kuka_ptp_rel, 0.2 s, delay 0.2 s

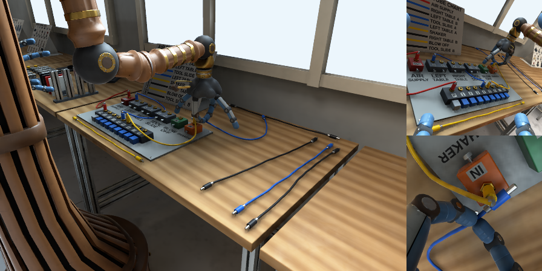R joints -65 -8 60 98 7 -93 -6, 510 -262 58, 1 0 -100, 98 19 1, 0, tips 0 -9 166, 139 0 161, 1 10 166, -140 0 161. L joints 13 -56 33 98 126 -90 34, 123 297 244, 84 -55 2, -19 -26 95, 195, tips 0 110 179, 110 0 179, 0 -109 179, -109 0 179. Torso joints 622. Camera -220 -1006 505, 63 64 -44, 72 -70 0

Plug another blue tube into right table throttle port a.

R: PTP_REL {A1 0.38, A2 -1.24, A3 -1.19, A4 0.62, A5 0.95, A6 0.21, A7 0.94}
